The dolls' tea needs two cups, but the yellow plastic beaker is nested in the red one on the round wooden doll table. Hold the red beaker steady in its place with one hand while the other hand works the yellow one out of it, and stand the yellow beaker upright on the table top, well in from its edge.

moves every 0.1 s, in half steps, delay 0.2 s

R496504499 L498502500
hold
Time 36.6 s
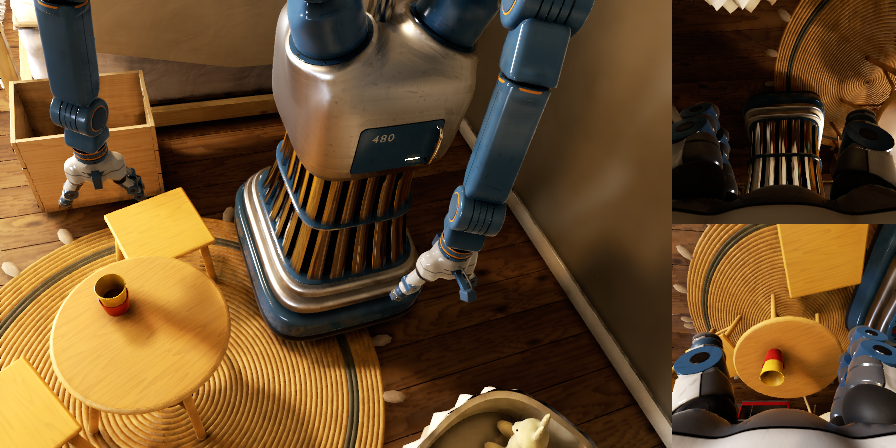C552 R414727430500600500594500533115t500428616i515570617m485570617e424598442 L577706380500600500406500466114t500572616i515429617m485429617e578583414

hold
hold
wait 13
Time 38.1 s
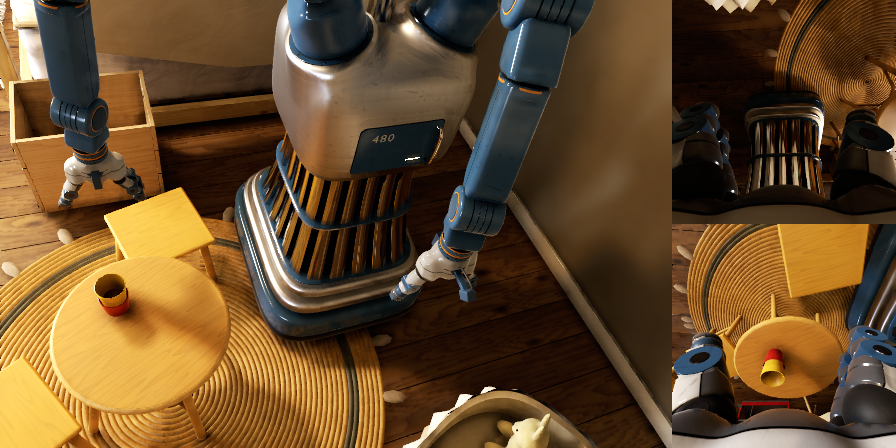C552 R414727430500600500594500534115t500428616i515570617m485570617e424598442 L577706380500600500406500466114t500572616i515429617m485429617e579583414

hold
hold
hold
hold
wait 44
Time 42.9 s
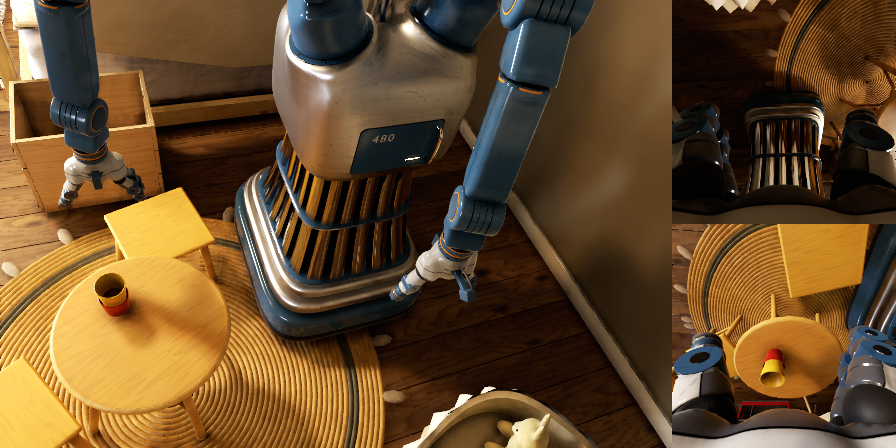C552 R414727430500600500594500534115t500428616i515570617m485570617e424598442 L577706380500600500406500466114t500572616i515429617m485429617e579583414

hold
hold
hold
hold
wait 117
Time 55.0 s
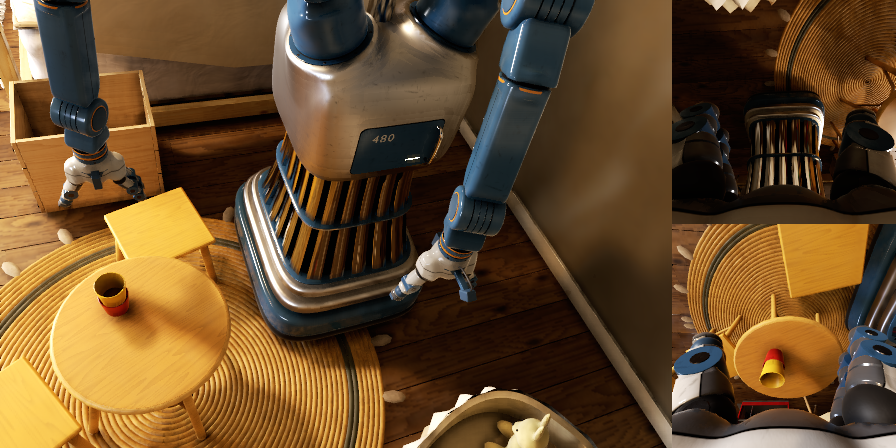C552 R414727430500600500594500534115t500428616i515570617m485570617e424598442 L577706380500600500406500466114t500572616i515429617m485429617e579583414

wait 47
R497504496
R501506477t500505500i500495500m500495500
R505508454
R509512437
R511516428t500504499i500496499m500496499
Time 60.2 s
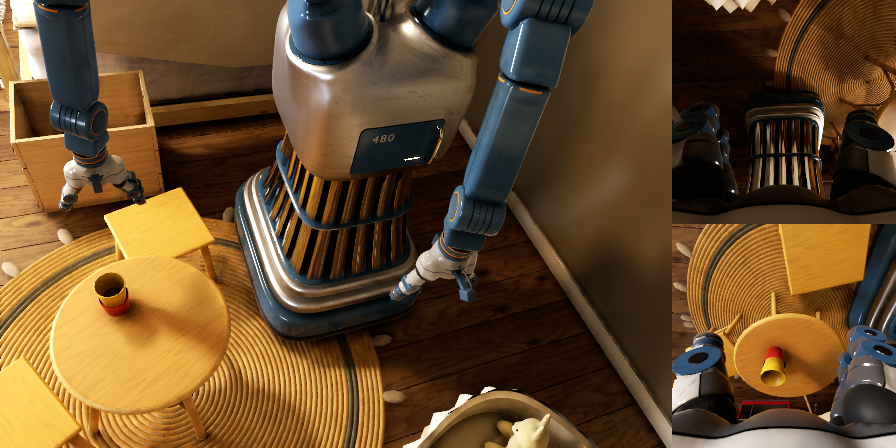C552 R415727425500600500594500534112t500432617i515567618m485567618e425599439 L577706380500600500406500466114t500572616i515429617m485429617e579583414

R511518424t500502500i500499500m500499500
R511522424t500508502i500494501m500494501
R511526426t500502500i500499500m500499500
R511528428t500506501i500495501m500495501
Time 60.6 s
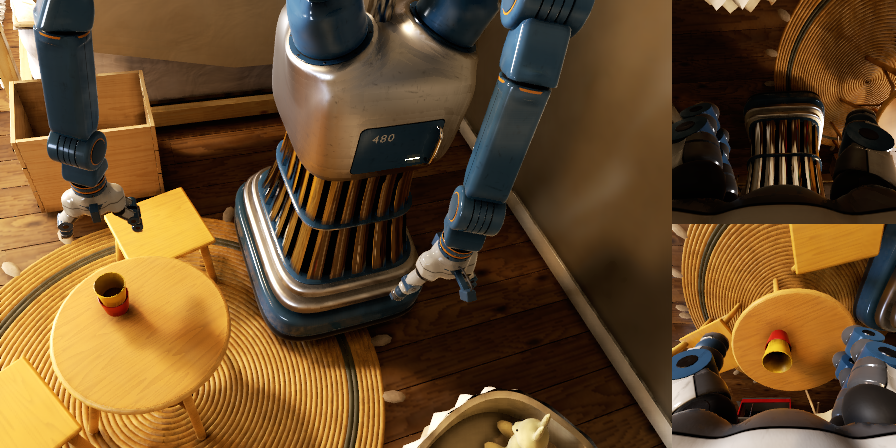C552 R418730409500600500594500533105t500436616i515563618m485563618e428604429 L577706380500600500406500466114t500572616i515429617m485429617e579583414

R508528433t500498499i500501499m500501499
R508528439
R505524454
R502518471
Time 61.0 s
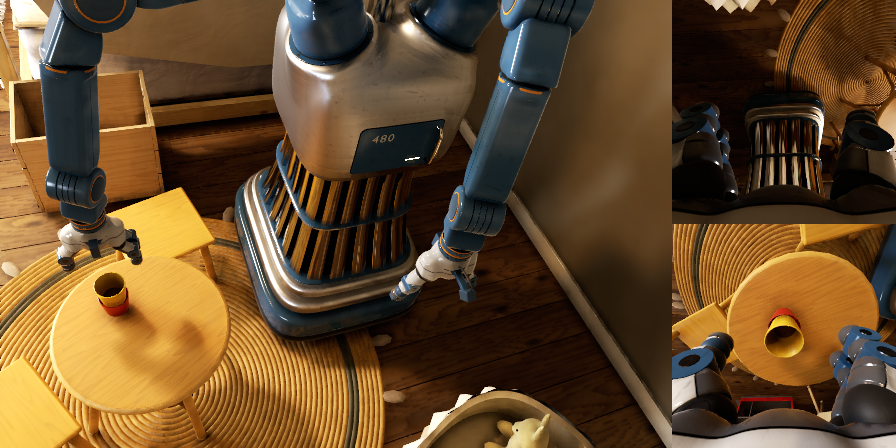C552 R421736394500600500594500533101t500438616i515561618m485561618e432613423 L577706380500600500406500466114t500572616i515429617m485429617e579583414

R501512485
R499506494
R498504498500500498500
hold
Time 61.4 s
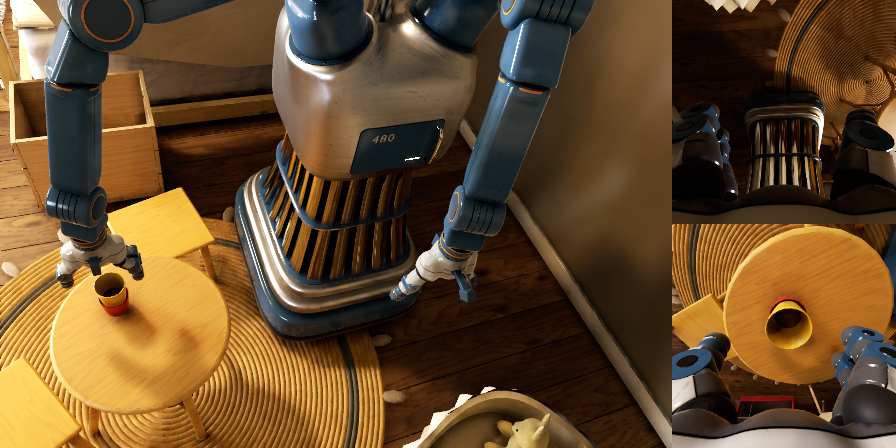C552 R422738390500600500594500534104t500436616i515563617m485563617e433616421 L577706380500600500406500466114t500572616i515429617m485429617e579583414

hold
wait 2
R496506499
R494508499
hold
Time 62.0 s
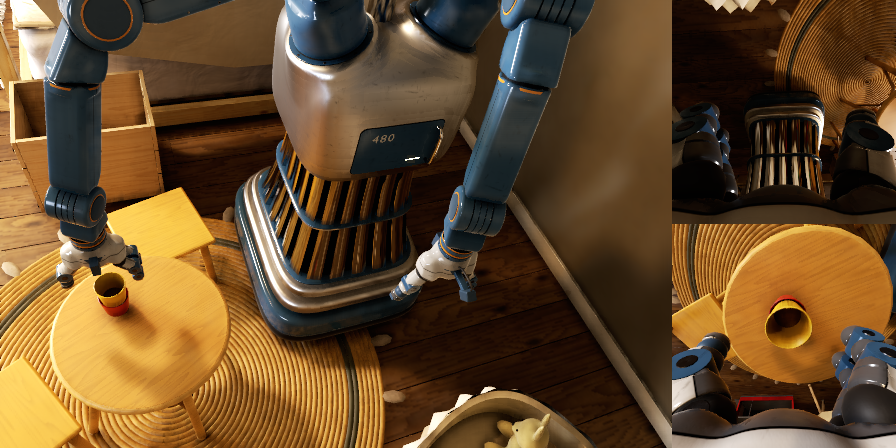C552 R422738390501600500594500533104t500436616i515563617m485563617e433616422 L577706380500600500406500466114t500572616i515429617m485429617e579583414

hold
R498526498t500501500i500498500m500498500
R500548498500498502500t500506500i500493500m500493500
R500554500t500512500i500487500m500487500
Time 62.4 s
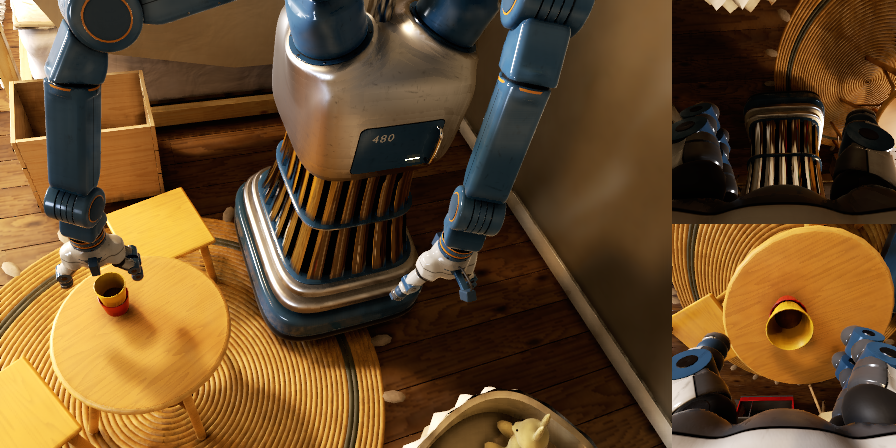C552 R421739390500600500594500533104t500436616i515563617m485563617e433619422 L577706380500600500406500466114t500572616i515429617m485429617e579583414

R498546498t500511500i500487500m500487500
R498532498t500511500i500487500m500487500
R498520498t500511500i500488500m500488500
Rt500511500i500488500m500488500
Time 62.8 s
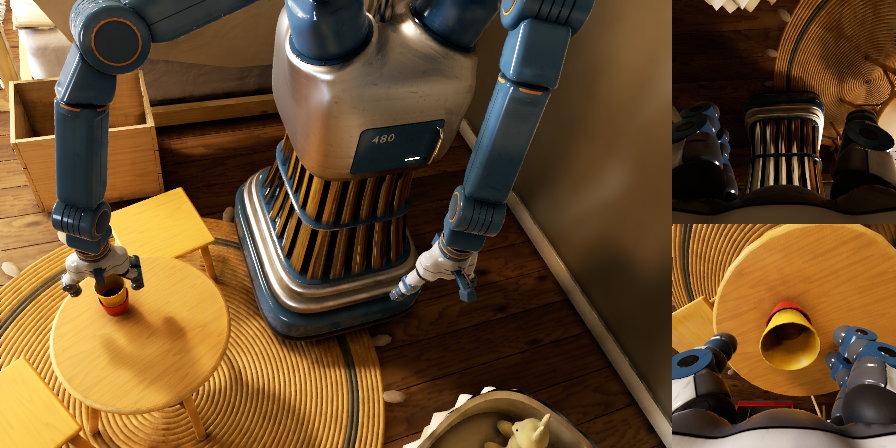C552 R422749390500600500594500534082t500446616i515551617m485551617e436628422 L577706380500600500406500466114t500572616i515429617m485429617e579583414

R497506496t500511500i500488500m500488500
Rt500512500i500488500m500488500
Rt500512500i500488500m500488500
Rt500510500i500492500m500492500
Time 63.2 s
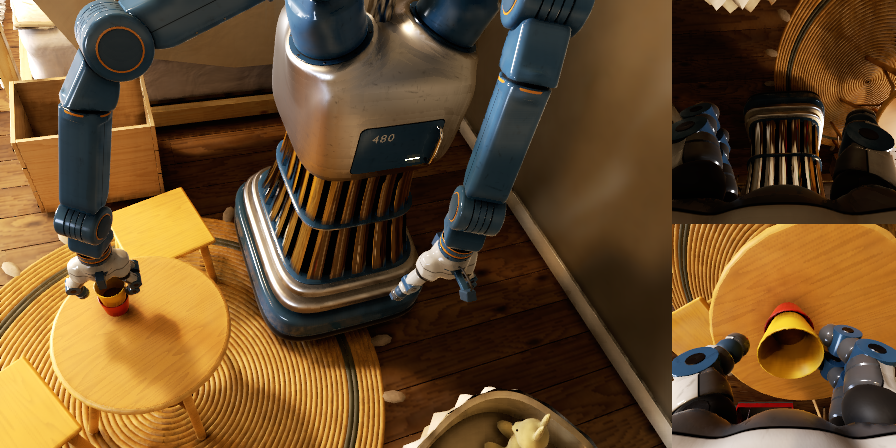C552 R422750390500600500594500534055t500460616i515537617m485537617e436629422 L577706380500600500406500466114t500572616i515429617m485429617e579583414

Rt500505498i500496499m500496499
Rt500511496i500492497m500492497
Rt500517493i500486495m500486495
Rt500517493
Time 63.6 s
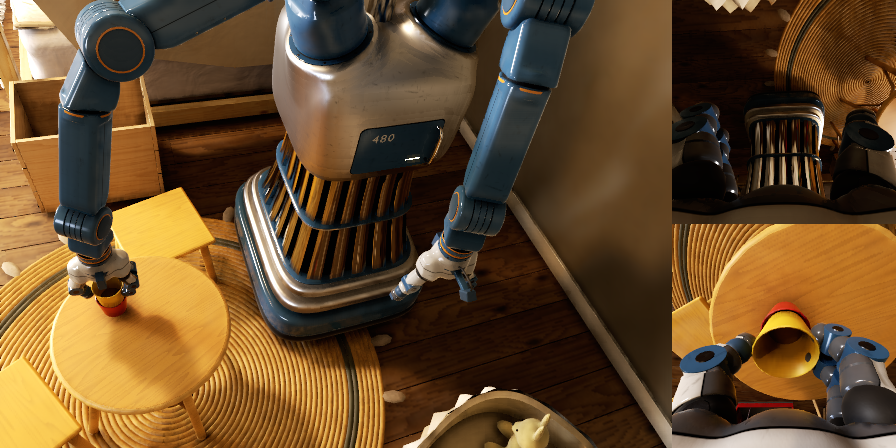C552 R422750390500600500594500534047t500464617i515534618m485534618e436629422 L577706380500600500406500466114t500572616i515429617m485429617e579583414

R498502498t500518493i500485495m500485495 L498500500t500498500i500503500m500503500
R498492498m501485495 L494498509493506504500t500495500i500505500m500505500
R500476500 L488494519485512507500t500495500i500505500m500505500
R504458499i499484495 L483494524479516508500t500495500i500504500m500504500
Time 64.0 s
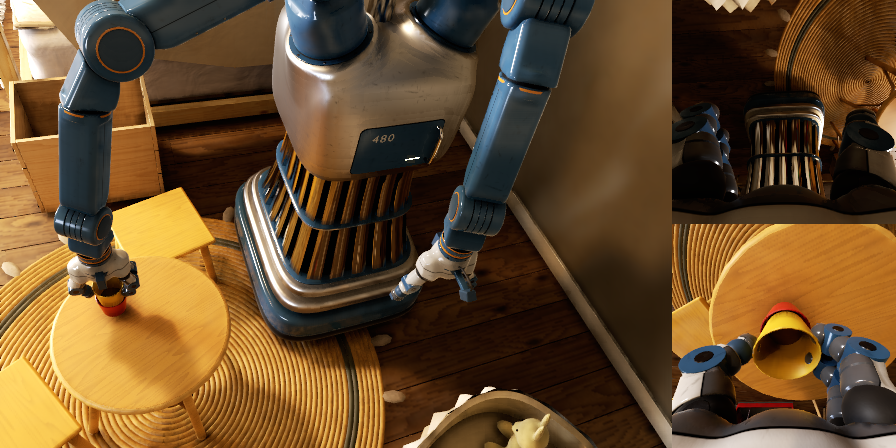C552 R422750390500600500594500534045t500466615i516533617m484533617e436628422 L577706380499600499406499467114t500571616i515431618m485431618e579582414

R512446499 L479494525476518511500t500495500i500504500m500504500
R520442500502500498500 L477494525474520512500t500495500i500504500m500504500
R527444501503500495500 L475494526472520512500t500498500i500501500m500501500
R531448502503500493500 L472494524472520514500t500492502i500506501m500506501
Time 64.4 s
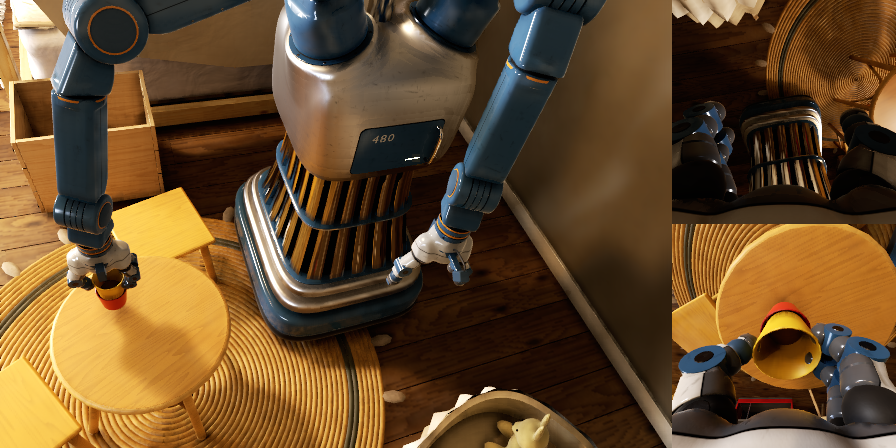C552 R424739390500600500594500534045t500466615i516533617m484533617e435614419 L573704386490598483403487480105t500565616i515437618m485437618e584577416

R535452503503500493500 L470496523474520514500t500499500i500501500m500501500
R541454502 L470498521474520512500t500494501i500505501m500505501
R543456501501500496500 L469498519474520512500t500502499i500499499m500499499
R546460503503500493500 L469500517474520514500t500498500i500502500m500502500e531526493
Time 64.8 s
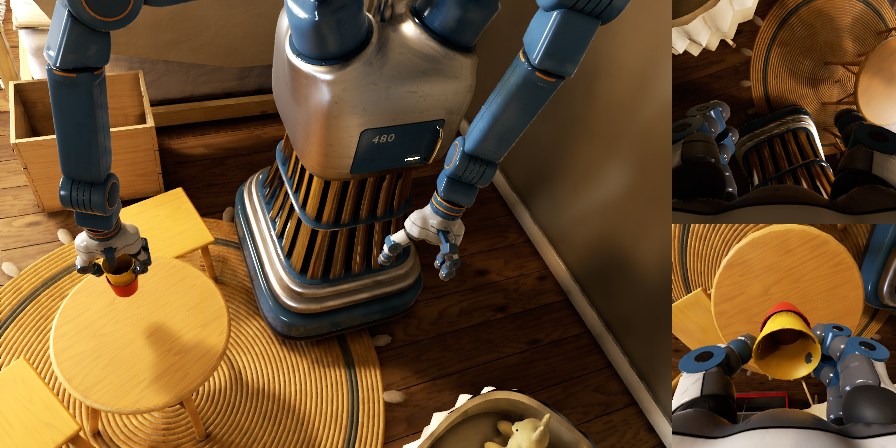C552 R434725391503600502594496534045t500466615i516533617m484533617e436600416 L567703392476590464403475502097t500560617i515440618m485440618e591578415

R546462505503500493500 L467502517472520514500t500503499i500498499m500498499e529532492
R547462502503500493500 L467502517472520512500
R551464501503500493500 L466502515474520512500
R551466501501500494500 L466502513474520514500
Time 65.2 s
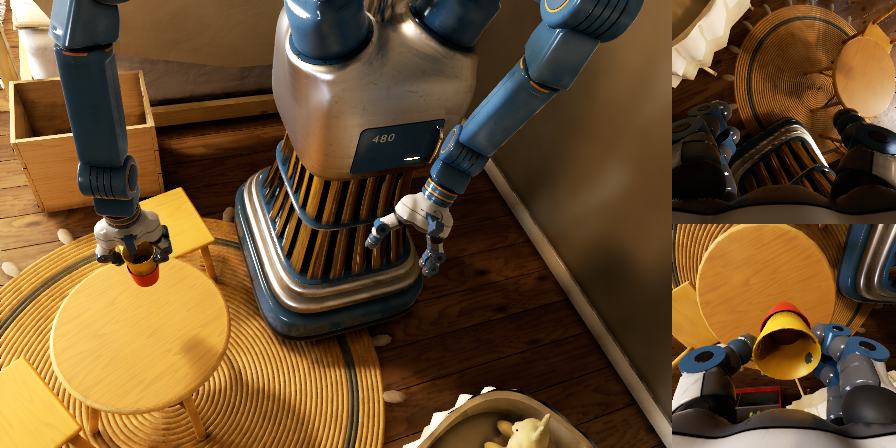C552 R445716392508600503594492534045t500466615i516533617m484533617e439590414 L560703396461578451408468523097t500560616i515440618m485440618e594585414

R552468503501500494500 L466502513474520514500
R554470503503500495500 L466502513472520512500
R554472503503500495500 L466504511472520512500
R556474503503500493500 L466506511474520514500
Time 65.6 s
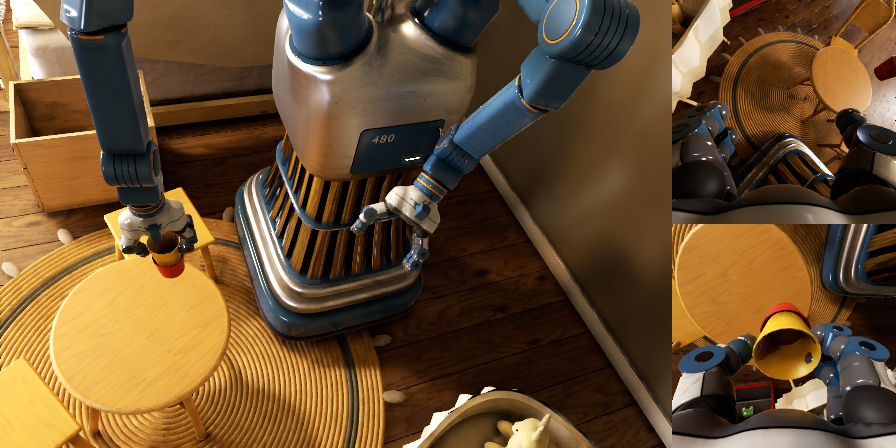C552 R456709392511599504593488534045t500466615i516533617m484533617e444581412 L553702398447565445415466541099t500561616i515439617m485439617e597595412

R556474505503500493500 L465506509474520514500e505550497
R558476504503500493500 L465504509474520512500
R558476502 L465506509474520512500
R558478502501500496500 L465506507472520514500
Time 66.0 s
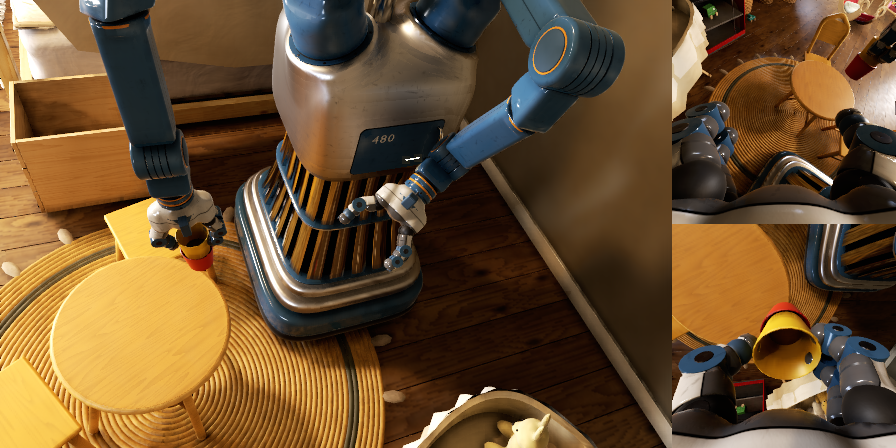C552 R470702393516599506593483533045t500466615i516533617m484533617e450575409 L545703401431545443428469563099t500562616i515439617m485439617e597606411

R558480504503500493500 L467506507472520514500
R558482504503500493500 L465506507474520512500
R560482504501500494500 L463506508474520512500
R562484503501500494500 L464506505474520512500
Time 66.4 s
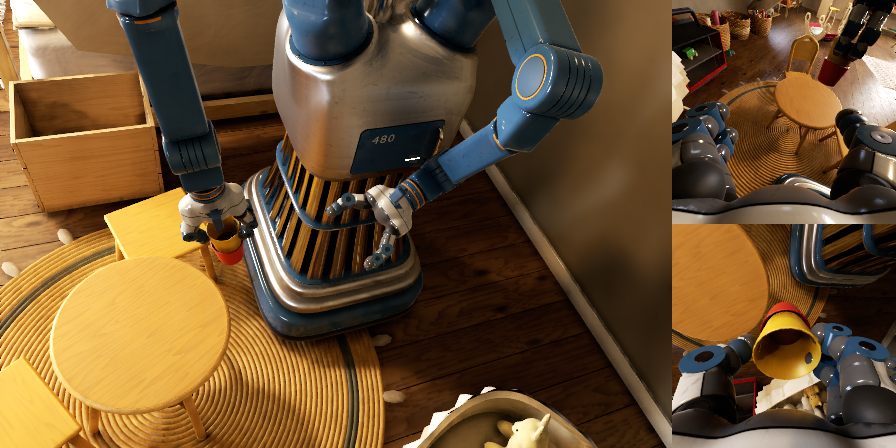C552 R482697394519598507592480533045t500466615i516533617m484533617e457570406 L538704402420528446440476577099t500562616i515439617m485439617e595617411

R560486504503500495500 L466508505474520512500
R556488503503500495500 L468508505474520512500e483540508
R552490503503500493500t500516494i498484494m502484494 L472506504474520512500e481538508
R539494502503500493500 L478504505478518511500e489534508
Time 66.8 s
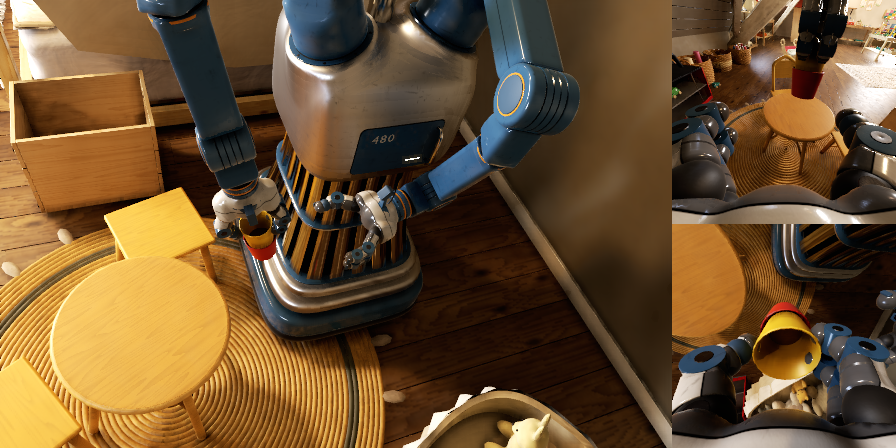C552 R497693395522597508592476533045t500466615i516533617m484533617e465567402 L531705404411510456455489588099t500562616i515439617m485439617e591626413

R523496501501500496500 L486504503483512508500e495526507
R510498500 L494504499491506504500e499512504
R502502500500500498500
L498502500
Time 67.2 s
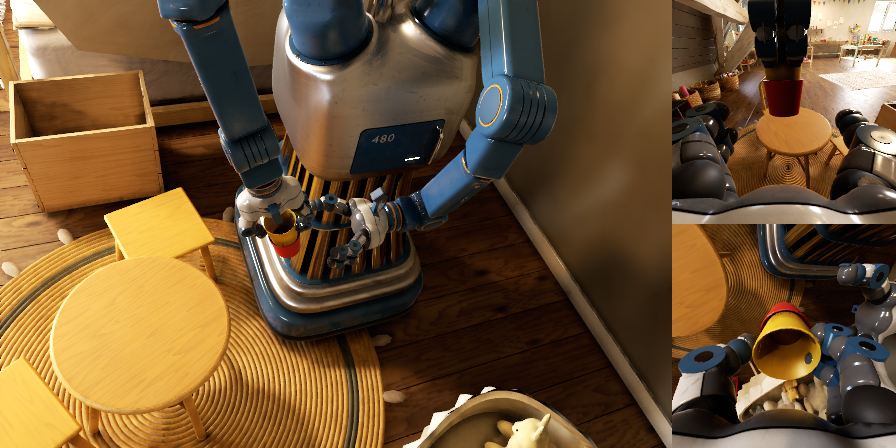C552 R504691396525596509591473532045t500465615i516533617m484533617e467567401 L527706404406497466466500594099t500562616i515439617m485439617e588631414

L498502500500500500500
hold
hold
R496500499
R498498498 L498504498
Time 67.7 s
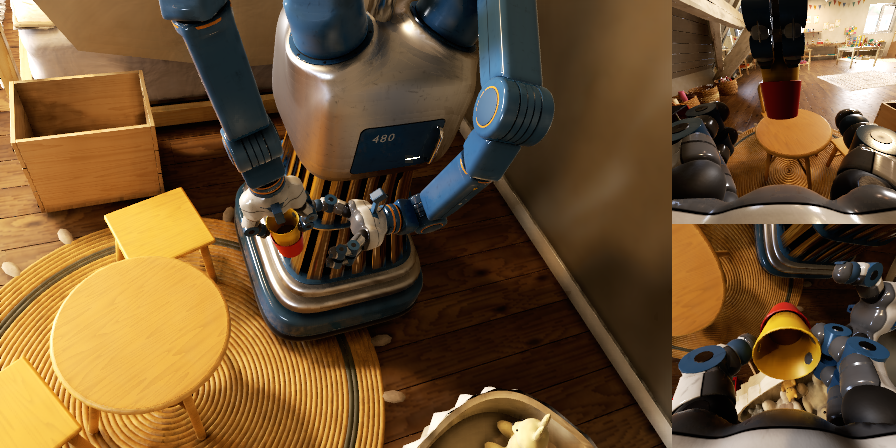C552 R505692396526596509591472532045t500465615i516533617m484533617e467567401 L527706404406497466466500594099t500562616i515439617m485439617e588632414

R498500498
hold
L498502500
hold
L480500494t500495500i500506500m500506500
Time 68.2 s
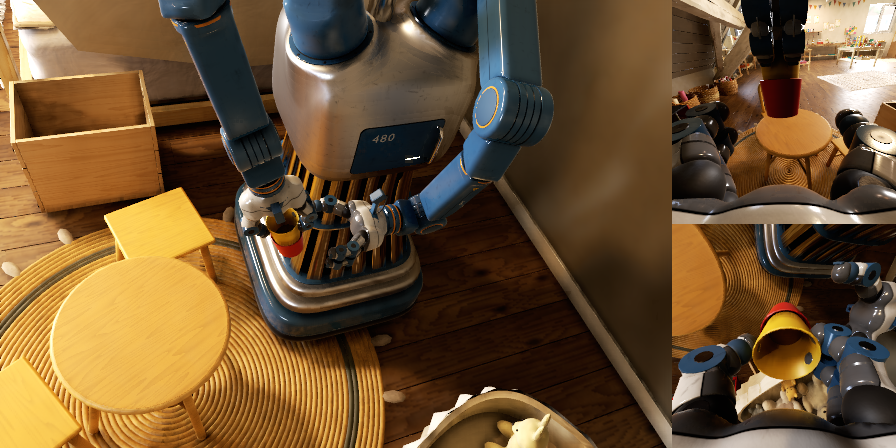C552 R505691395526596509591472532045t500465615i516533617m484533617e466567401 L527706404406497466466500594099t500562616i515439617m485439617e588632414

L452496484t500489500i500511500m500511500
L436496479t500489500i500512500m500512500
L439496480t500489500i500512500m500512500
L454496485t500489500i500512500m500512500
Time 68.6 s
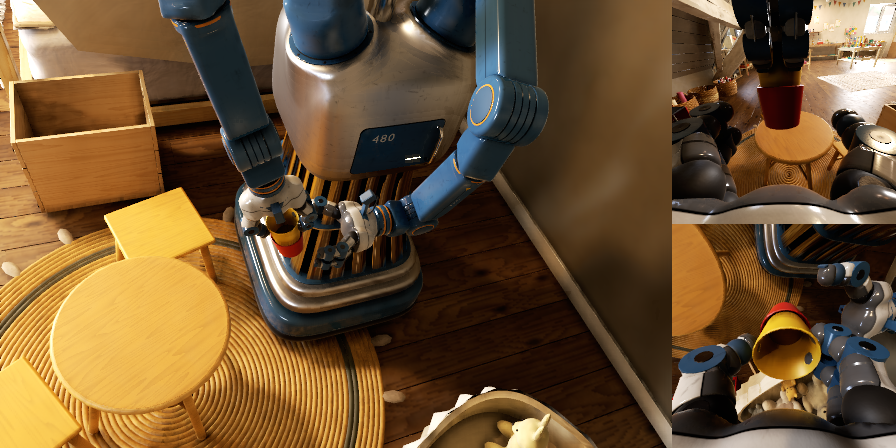C552 R505691395526596509591472532045t500465615i516533617m484533617e466567401 L518705401406497466466500594084t500554616i515447617m485447617e584631414

L474498491t500489500i500512500m500512500
L489502496t500489500i500512500m500512500
L496502499t500488500i500512500m500512500
Lt500488500m500512500
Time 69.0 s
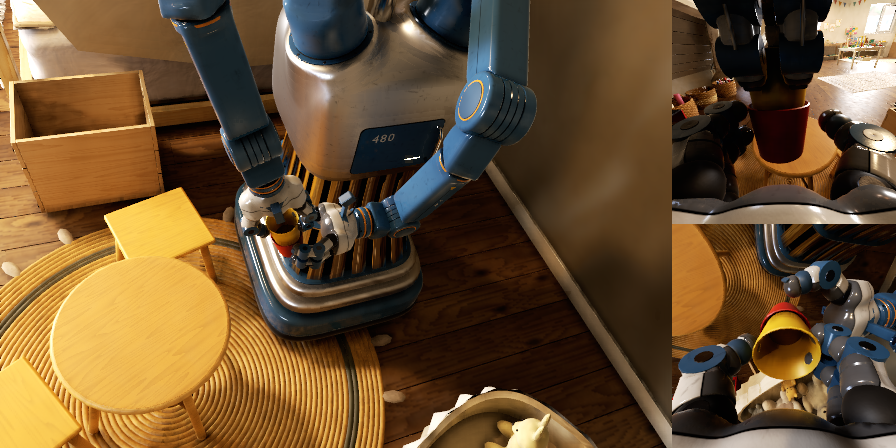C552 R505691395526596509591472532045t500465615i516533617m484533617e466567401 L512704399406497466466500594060t500542616i515460618m485460617e581631414

Lt500492500i500501500m500501500
Lt500497499i500503499m500503499
Lt500491496i500509497m500508497
Lt500485493i500516495m500515495
hold
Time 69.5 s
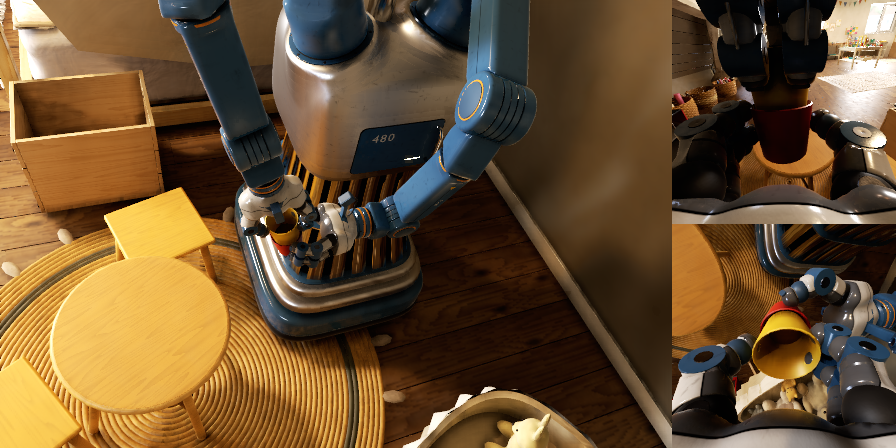C552 R505691396526596509591472532045t500465615i516533617m485533617e466567401 L512704399406497466466500594049t500535617i515462618m484463618e581631414

Ri496485494m503484494 Lt500484493i501518495m501517495
L498504500
Lt500484494
L498502500500500500500i500517495m500516495
hold
L498500500
L496498501
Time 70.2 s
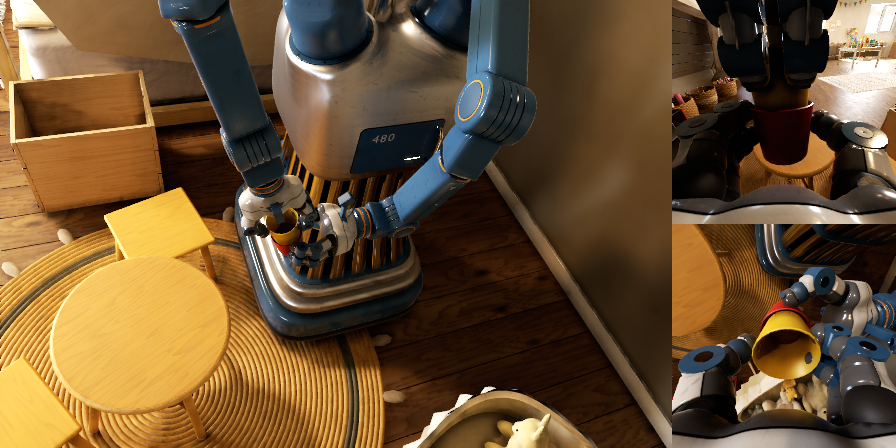C552 R505691396526596509591472532045t500465615i516533617m485533617e466567401 L512704399406497466466500594047t500534615i515464617m485465617e581631414

hold
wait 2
L498502498t500488496i501513497m501512497
Lt500492498i501510498m501509498
Lt500494498i501508498m501507498
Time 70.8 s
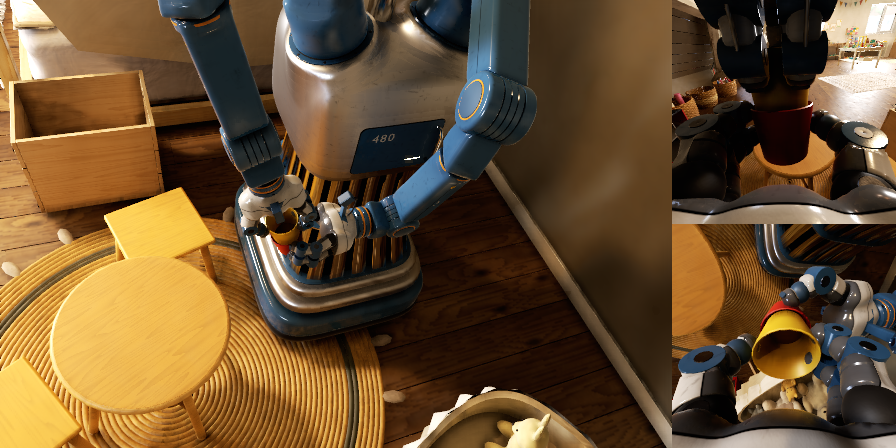C552 R505691396526596509591472532045t500465615i516532617m485533617e466567401 L511704399406497466466500594047t500534615i514464617m484465617e581631414

Lt500496499i501506499m501506499
L496502499t500496499i501505499m501504499
L493506497t500497499i501504499
L491508498m501503499
L491508498t500498500
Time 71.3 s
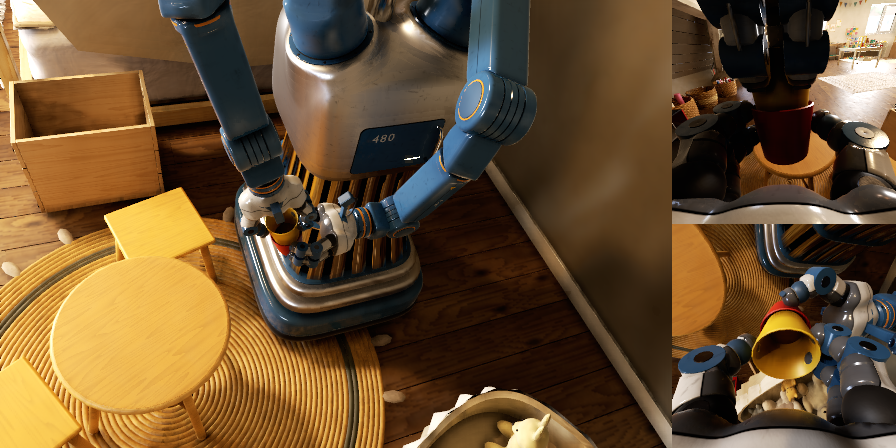C552 R504691395526596509591473532045t500465615i516532617m485533617e466567401 L511704398406497466466500594048t500536616i515464617m484465617e580631414

Li500503500
Lt500498500i499503500m499503500
Li499502500
Lt500498500m499502500
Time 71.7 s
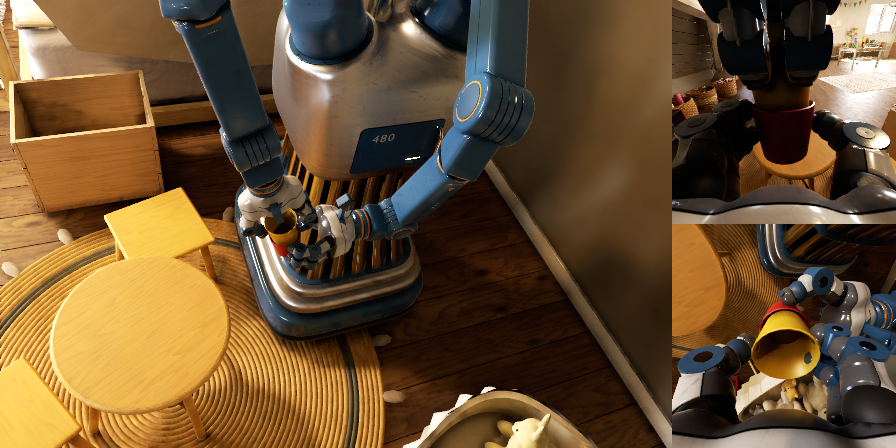C552 R504691395525596509591473532045t500465615i516532617m485532617e467567401 L511704398406496466466500594049t500536616i516464617m485465617e580632415

Lt500497499i499503499m499504499
L496500501t500491498i499508499m500508498
L498498502t500485495i499513497m500513496
L500496502t500482494i499516496m500516495
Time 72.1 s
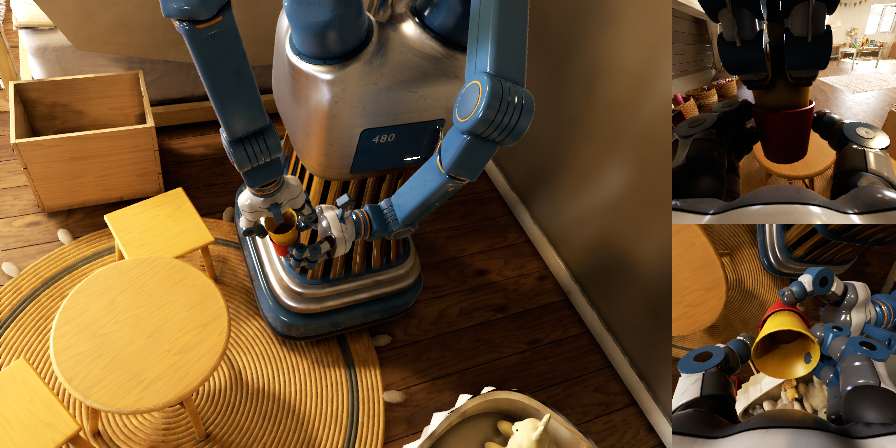C552 R504691395525596509591473532045t500465615i516532617m485532617e467567401 L511704398406496466466500594049t500536616i516464617m485465618e580632415

L500496502t500483493i500516495
hold
hold
hold
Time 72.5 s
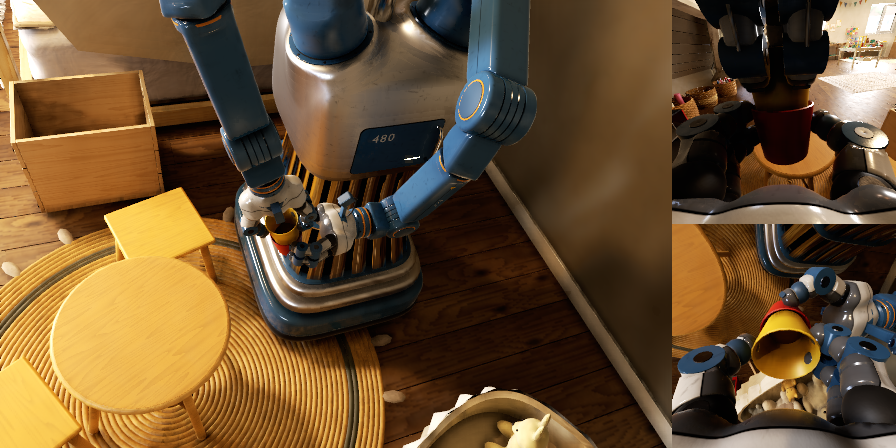C552 R505691396526596509591473532045t500465615i516532616m485532617e466567401 L512703398406497466466500594047t500535616i514465617m484466617e581631414

Lt500491498i500508498m501508498
Lt500501500i500501500m500501500
Li500499500m500499500
Lt500501500i500499500m500498500
Lt500502500i501498500m501498500
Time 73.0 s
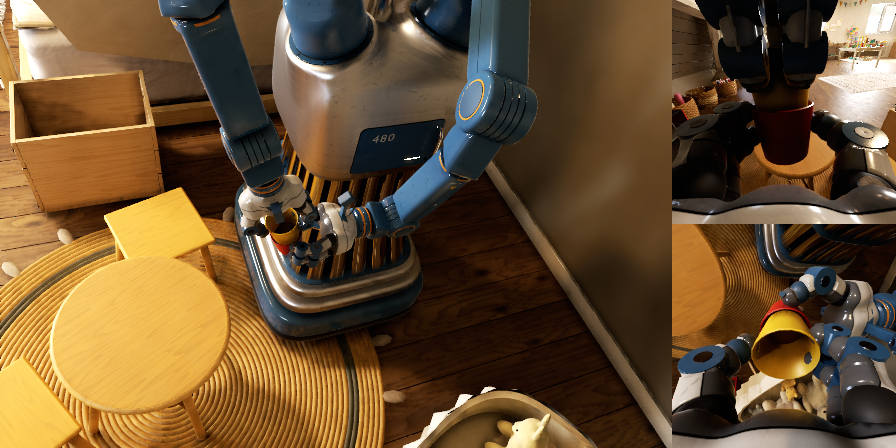C552 R504691395526596509591472532045t500465615i516532616m485532617e466567402 L512703398406497466466500594049t500536616i514464617m483465618e581631414

Li501498500m501498500
Lt500503500i501498500
Lt500501500
L498502498t500501500
L497504496
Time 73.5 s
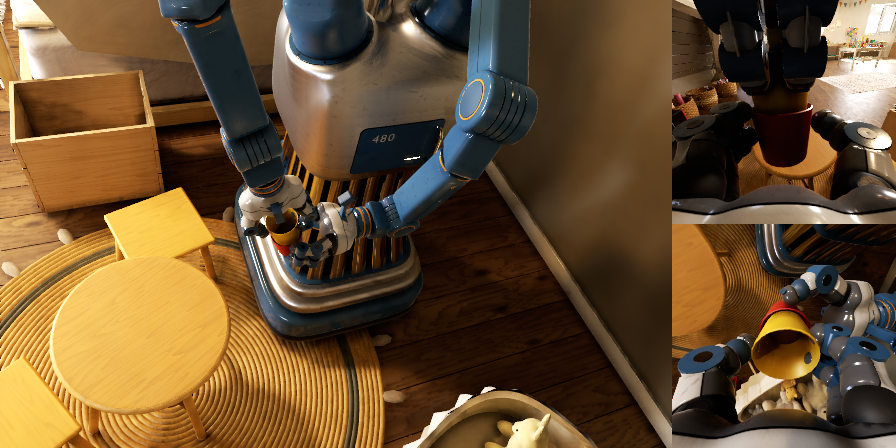C552 R505691395526596509591472532045t500465615i516532616m485532617e466567401 L511703398406497466466500594054t500538616i514461617m484462618e581631414

L497506496
L493510495i500501500e494504501
L491510496
hold
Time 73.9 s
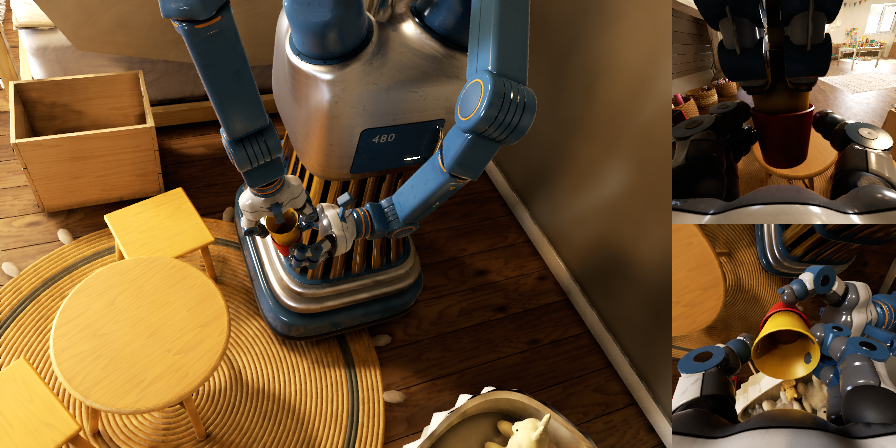C552 R505691395526596509591472532045t500465615i516532616m485532617e466567401 L511704398406496466466500594055t500539616i514461617m484462618e580631414

hold
hold
Li501500500m501506500
Lm501512500
Lt500496499i500503499m501503499
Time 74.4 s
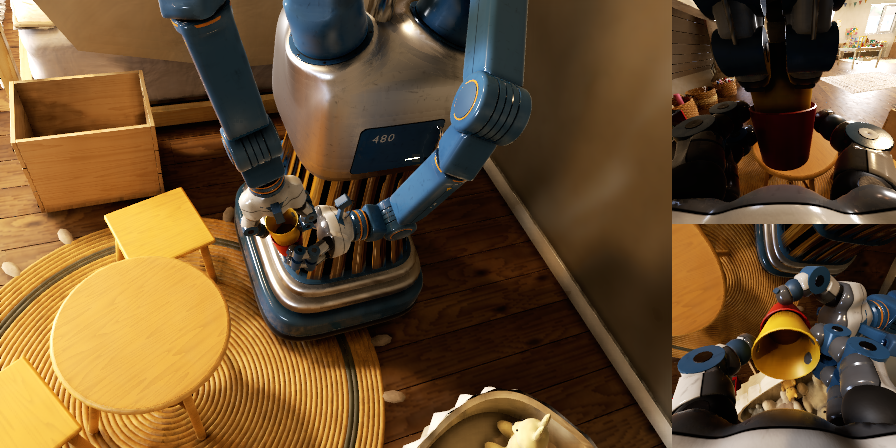C552 R505691395526596509591472532045t500465615i516532616m485532617e466567401 L510704397406497466466500594054t500539616i515461617m484464618e579632415

Lt500489497i500509498m500506497
Lt500483495i500514497m500508496
Lt500483494i500514496m500511496
Lt500483494i500516496m500512496
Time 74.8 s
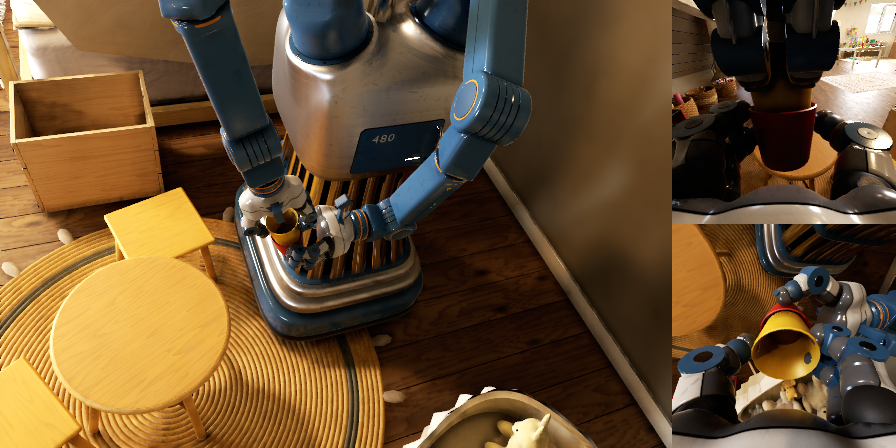C552 R505691395526596509591472532045t500465615i515532616m485532617e466567401 L510704397406497466466500594048t500535615i515462617m485467617e579632415

Lt500484495i500517496m500513496
hold
R496500499
R496498499
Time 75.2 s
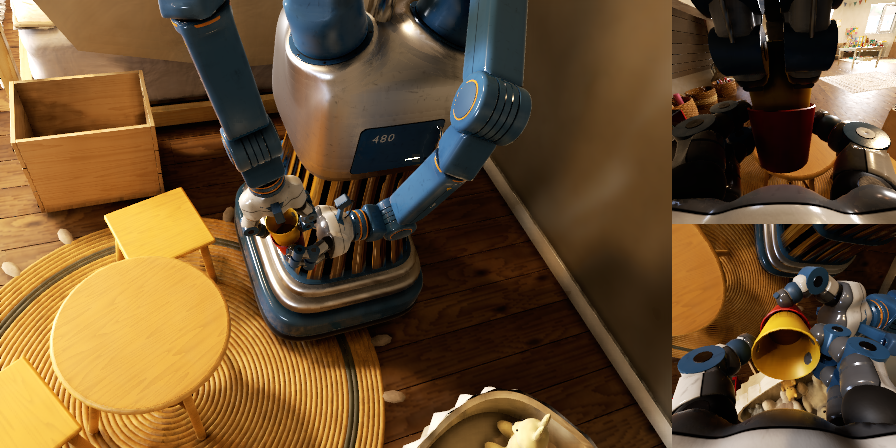C552 R505691395526596509591472532045t500465615i515532616m485532617e466567401 L510704398406497466466500594047t500534615i515462617m485467617e579632415

R496496499
R496494499
R496496499t500517495i495486495
hold
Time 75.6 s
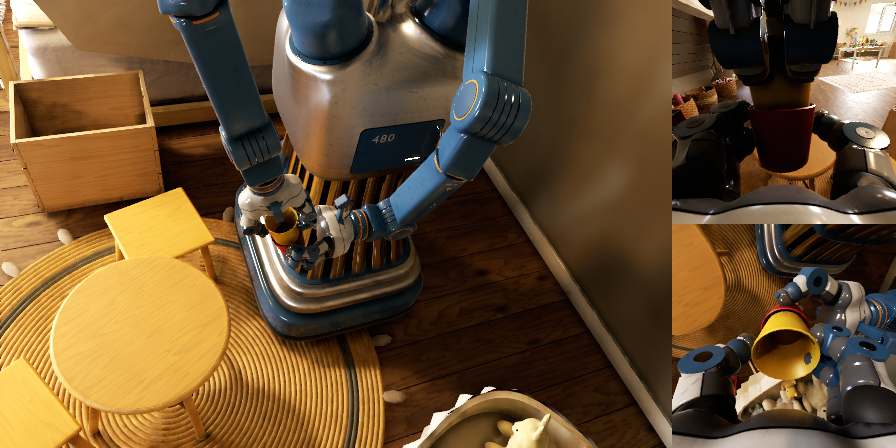C552 R504690395526596509591472532045t500465615i515532616m485532617e466566402 L510704397406497466466500594047t500534615i515462617m485467617e579632415

hold
R500500498
R500500500
R500500500
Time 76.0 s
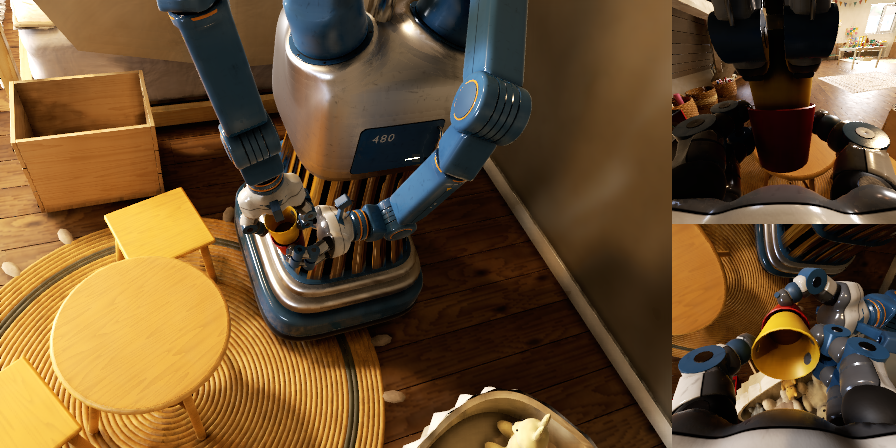C552 R504690395526596509591472532045t500464616i515532617m484532617e466566403 L510704397406497466466500594047t500534615i515462617m485467617e579632415

hold
hold
R496492499 L498504498
R491482498
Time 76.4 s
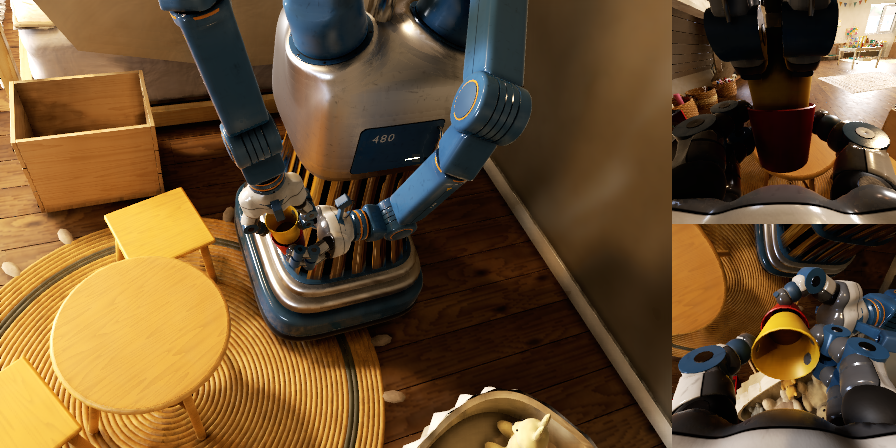C552 R504689395526596509591473532045t500464616i515532617m484532617e466565403 L510704397406496466466500594047t500534615i515462617m485467617e579632415

R489470496
R485464495
R469464490
R450470484
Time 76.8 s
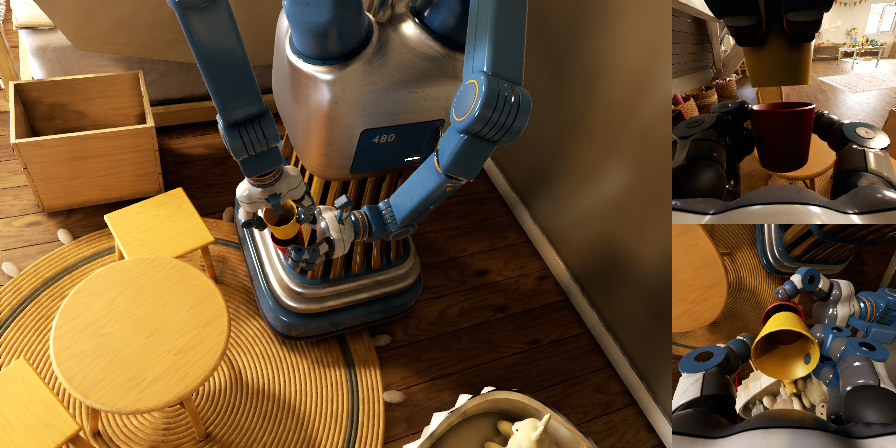C552 R503683395526596509591473532045t500464616i515532617m484532617e463561408 L510705397406497466466500594047t500534615i515462618m485467617e579632415

R430490476
R418514470
R414532471500500502500
R417542473499500506500
